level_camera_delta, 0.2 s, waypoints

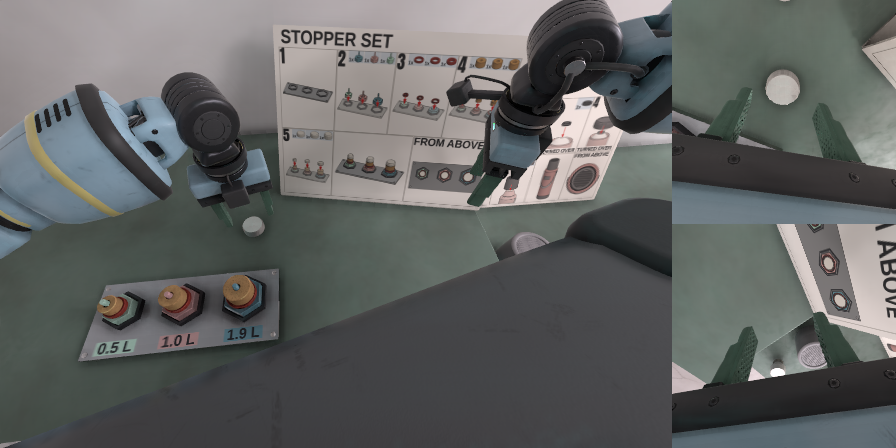R 237 340 301, 0 100 0, 33 0 95, 60. L -162 405 285, 0 100 0, 93 0 36, 65. Base. Camera 459, 0 84 54, 100 0 0

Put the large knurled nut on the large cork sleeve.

R500500500 L498521501 B500500500
